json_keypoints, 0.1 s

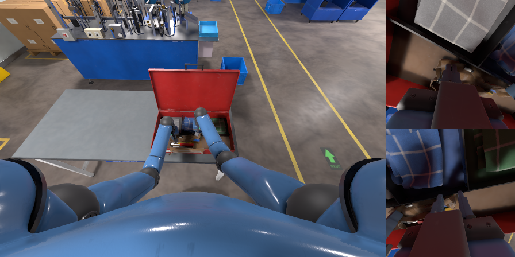R 571 -46 855, 0 -1 -100, -6 -100 1, 36. L 540 139 834, 7 -5 -100, 31 -95 7, 2. Base. Head 0 58. Camera 99 0 1671, 53 0 -85, 0 -100 0
{"right": {"points": [570.4, -45.5, 975.4, 572.6, -18.7, 855.2, 569.1, -74.1, 855.6]}, "left": {"points": [531.6, 145.3, 953.4, 543.5, 128.4, 834.6, 536.6, 149.6, 833.0]}, "base": [0.0, 0.0, 0.000], "head": [-0.001, 1.013]}

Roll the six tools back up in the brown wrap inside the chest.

{"right": {"points": [570.9, -45.5, 973.7, 573.1, -18.6, 853.5, 569.6, -74.1, 853.9]}, "left": {"points": [531.6, 145.2, 953.3, 543.2, 129.1, 834.5, 536.7, 149.0, 833.0]}, "base": [0.1, 0.0, 0.000]}
